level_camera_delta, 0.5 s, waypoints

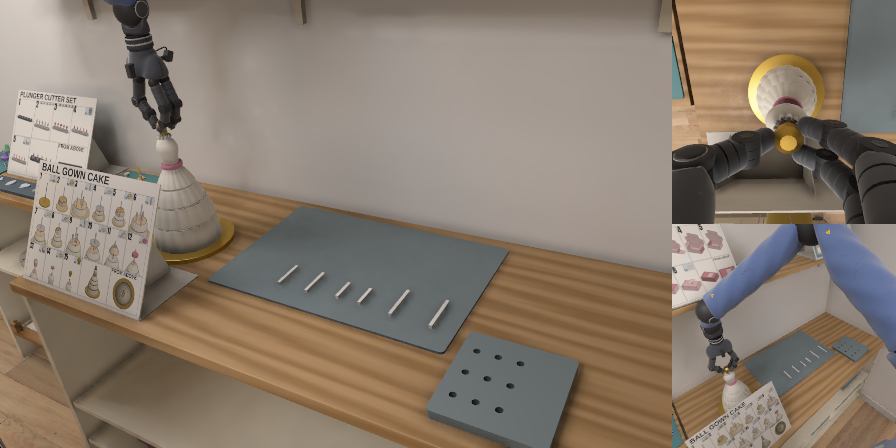R -471 456 1394, 0 100 1, 81 1 -59, 18, tips 0 -20 174, 15 23 177, -15 19 176. Base. Camera 788, -5 49 87, 100 10 0

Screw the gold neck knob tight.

R503499502499621501484t500524489i500476492m500482494
